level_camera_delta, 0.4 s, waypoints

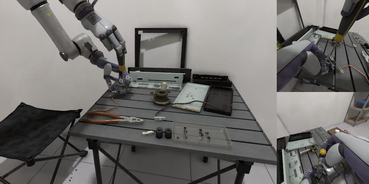R -66 133 665, 42 85 32, 51 7 -86, 18, tips 13 33 136, 24 68 138, 6 68 137, -11 28 71. L -82 297 710, 19 78 -60, -95 0 -31, 30, tips 18 -29 136, 24 -73 137, 5 -79 137, -11 -28 70. Camera 320, 0 40 91, 100 1 0

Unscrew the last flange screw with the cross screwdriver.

R500505500500500500485t503526491i499488496m500486493r500500500 L499505498500500500485t494480494i501505499m499517493r500500500
